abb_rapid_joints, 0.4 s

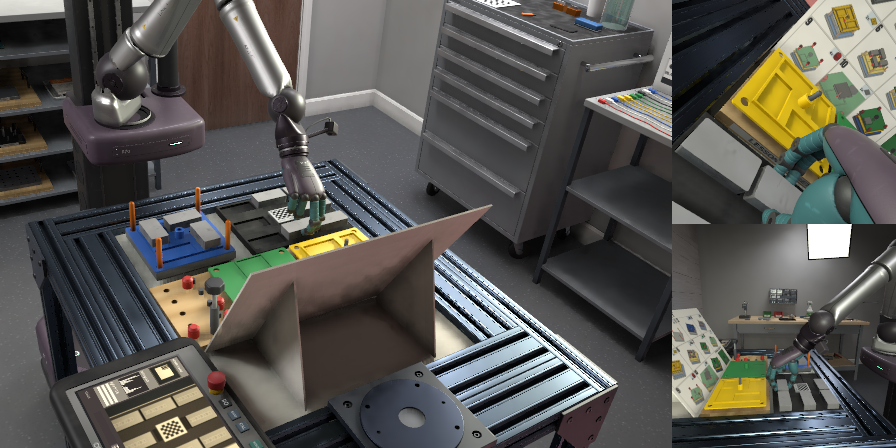R joints -50 37 -30 98 -14 18 39, 579 199 879, 0 -12 -99, 100 1 0, 28, tips 15 25 124, 23 68 126, 6 68 126, -10 41 58, -21 40 52. Torso joints 615. Base. Camera 1597 -443 1643, -69 49 -53, 53 84 9
MoveAbsJ [-49.6,37.2,-30.2,98.4,-14.4,18.0,39.0], vmax, fine, tool0;
g_MoveTo 28.2;
Set_thumb [15.2,24.6,124.1];
Set_index [23.3,67.7,125.6];
Set_middle [6.0,67.8,125.6];
Set_ring [-9.6,41.0,57.5];
Set_little [-21.1,40.2,52.3];
Set_torso [615.0];
Set_base [0.0,0.0,0.0];

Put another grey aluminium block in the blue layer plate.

MoveAbsJ [-49.3,34.2,-29.8,97.4,-14.6,21.5,37.5], vmax, fine, tool0;
g_MoveTo 13.4;
Set_thumb [17.8,51.4,115.5];
Set_index [21.6,52.8,121.3];
Set_middle [5.5,53.0,120.1];
Set_ring [-10.6,42.0,56.5];
Set_little [-21.1,41.2,51.3];
Set_base [0.0,0.1,0.0];
